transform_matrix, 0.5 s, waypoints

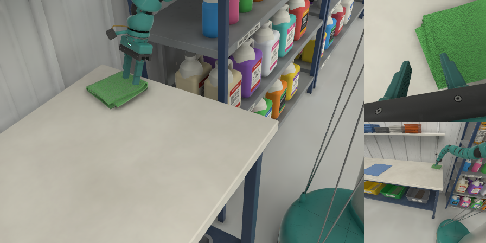R 793 -198 81, 30 20 -93, 45 -89 -5, 47. Camera 831 920 769, -13 -77 -62, -98 21 -5
matrix: 0.841 0.452 0.296 0.793 0.407 -0.890 0.205 -0.198 0.357 -0.052 -0.933 0.081; gripper: 0.047

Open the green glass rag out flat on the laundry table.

matrix: 0.734 0.453 0.505 0.807 0.406 -0.890 0.208 -0.196 0.544 0.052 -0.837 0.039; gripper: 0.050
